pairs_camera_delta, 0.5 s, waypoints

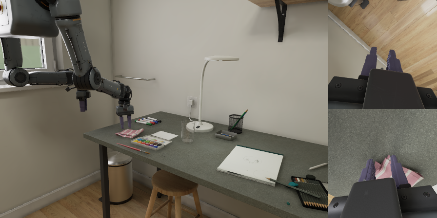R -226 101 1374, 2 97 25, 92 -12 38, 34. L -518 1 1487, -2 97 23, -1 23 -97, 24. Base. Camera 1199, 1 -97 -23

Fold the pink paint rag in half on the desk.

R: position x=-3 y=-13 z=-11 rotation rx=-0.4 ry=-18.6 rz=-3.6 grip=+21 | L: position x=+0 y=+0 z=+0 | base forward=+0 left=-1 turn_left=+0.0
